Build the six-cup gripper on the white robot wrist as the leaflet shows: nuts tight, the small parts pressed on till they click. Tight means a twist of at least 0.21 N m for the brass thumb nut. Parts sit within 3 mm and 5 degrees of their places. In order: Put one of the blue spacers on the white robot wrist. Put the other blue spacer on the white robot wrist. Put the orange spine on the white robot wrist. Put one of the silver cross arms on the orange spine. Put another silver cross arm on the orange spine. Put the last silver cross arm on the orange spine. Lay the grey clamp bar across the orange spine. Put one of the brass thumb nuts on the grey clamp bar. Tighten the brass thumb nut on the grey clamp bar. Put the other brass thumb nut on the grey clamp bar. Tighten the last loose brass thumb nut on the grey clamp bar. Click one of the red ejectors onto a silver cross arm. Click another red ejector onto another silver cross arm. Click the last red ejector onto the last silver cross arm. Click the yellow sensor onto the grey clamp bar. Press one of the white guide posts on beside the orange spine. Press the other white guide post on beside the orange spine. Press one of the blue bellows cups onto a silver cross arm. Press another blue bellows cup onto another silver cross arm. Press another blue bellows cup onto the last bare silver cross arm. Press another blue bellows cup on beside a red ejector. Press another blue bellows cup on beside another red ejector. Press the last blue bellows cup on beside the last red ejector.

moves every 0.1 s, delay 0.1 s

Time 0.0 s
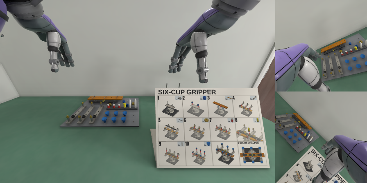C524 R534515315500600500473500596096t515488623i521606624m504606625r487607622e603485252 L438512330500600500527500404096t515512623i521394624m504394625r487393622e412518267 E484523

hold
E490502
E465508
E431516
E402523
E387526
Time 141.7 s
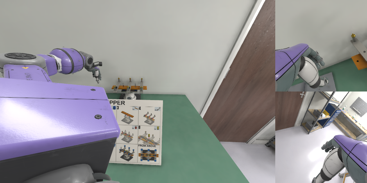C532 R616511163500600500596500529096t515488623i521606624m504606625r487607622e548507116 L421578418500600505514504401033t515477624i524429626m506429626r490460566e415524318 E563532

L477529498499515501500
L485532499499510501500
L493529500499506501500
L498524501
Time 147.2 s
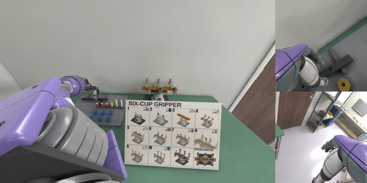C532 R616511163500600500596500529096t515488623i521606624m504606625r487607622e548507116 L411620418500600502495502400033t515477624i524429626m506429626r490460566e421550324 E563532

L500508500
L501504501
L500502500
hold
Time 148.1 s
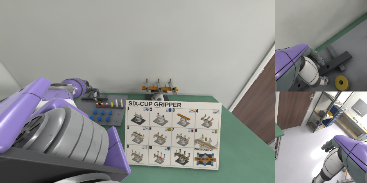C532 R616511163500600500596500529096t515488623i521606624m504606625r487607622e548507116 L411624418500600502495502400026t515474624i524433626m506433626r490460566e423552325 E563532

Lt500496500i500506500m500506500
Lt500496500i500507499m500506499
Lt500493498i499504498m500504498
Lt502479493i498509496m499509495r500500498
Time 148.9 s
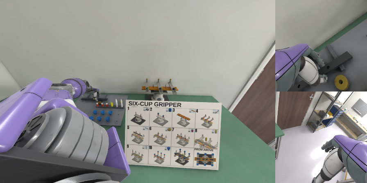C532 R616511163500600500596500529096t515488623i521606624m504606625r487607622e548507116 L411624418500600502495502400016t515470624i523439625m506439625r490460563e423552325 E563532

L500487500500500500500r500500497
L500482500m499517492r500500497
L500481500
L500483501r500499497
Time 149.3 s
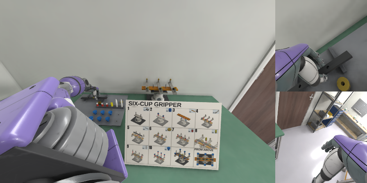C532 R616511163500600500596500529096t515488623i521606624m504606625r487607622e548507116 L411619418501600502495502400016t516470624i524439625m506439625r490459559e421549324 E563532

L501489501
L501495500
Lr500499499
L500499500
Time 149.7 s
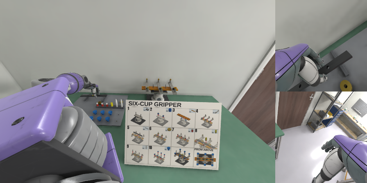C532 R616511163500600500596500529096t515488623i521606624m504606625r487607622e548507116 L411614418500600502495502400016t516470624i524439625m507439625r490458557e419546323 E563532

hold
L507498500
L518494499
L532489499
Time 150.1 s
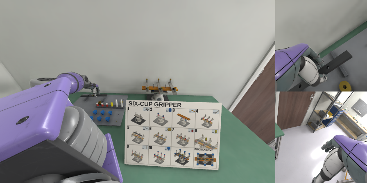C532 R616511163500600500596500529096t515488623i521606624m504606625r487607622e548507116 L413614418500600502495502400016t516470624i524439625m507439626r490458556e419546323 E563532

L542485499501500501500
L550483500
L555483500
L557482501500500500500
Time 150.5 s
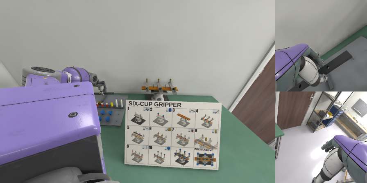C532 R616511163500600500596500529096t515488623i521606624m504606625r487607622e548507116 L430607418499600503495503400016t516470624i524439625m507439625r490458556e418536322 E563532

L556481500
L555481500
L554482500500499500500
L555482501501500501500
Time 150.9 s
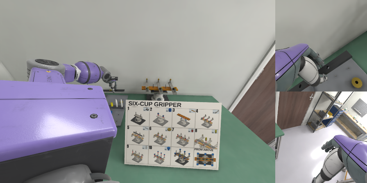C532 R616511163500600500596500529096t515488623i521606624m504606625r487607622e548507116 L454600418499600503495503400016t516470624i524439625m507439626r490458556e422531326 E563532

L556482501
L556482501
L558480501
L556481501500500501500
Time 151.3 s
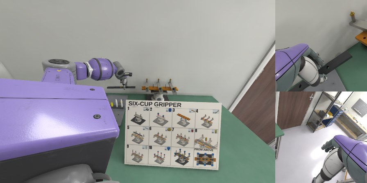C532 R616511163500600500596500529096t515488623i521606624m504606625r487607622e548507116 L477592418498600504495504400016t516470624i524439625m507439626r490458556e429532332 E563532

L555482500
L557482500501500501500
L555482502
L556481502
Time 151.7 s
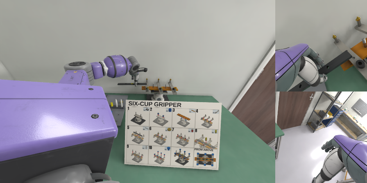C532 R616511163500600500596500529096t515488623i521606624m504606625r487607622e548507116 L500584418497600505495505400016t516470624i524439625m507439626r490458556e442536339 E563532

L555481501e546504514
L557481500501500501500e550500511
L556481501
L556484501501500501500
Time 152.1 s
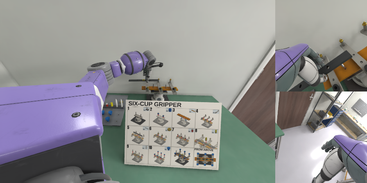C532 R616511163500600500596500529096t515488623i521606624m504606625r487607622e548507116 L523577419496600505495505400016t516470624i524439625m507439626r490458556e462538345 E563532

L555487503
L553493502501500501500
L549501501
L539511500
